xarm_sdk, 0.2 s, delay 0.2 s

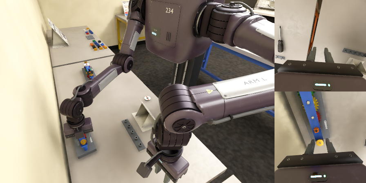R 563 -20 84, -1 0 -100, -95 30 1, 37. L 429 344 211, 0 0 -100, 0 -100 0, 28. Base. Camera 630 475 699, -49 -63 -60, -79 61 0
right.set_servo_cartesian([563.5, -20.1, 84.0, 179.7, -0.1, -107.3])
right.set_gripper_position(289)
left.set_servo_cartesian([429.4, 343.9, 210.9, 179.9, -0.2, -0.2])
left.set_gripper_position(215)
base.move(0.0, 0.0, 0.0)

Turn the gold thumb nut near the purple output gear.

right.set_servo_cartesian([565.1, -19.8, 84.1, 179.7, -0.1, -107.3])
left.set_servo_cartesian([429.8, 343.7, 210.8, 180.0, -0.2, -0.2])
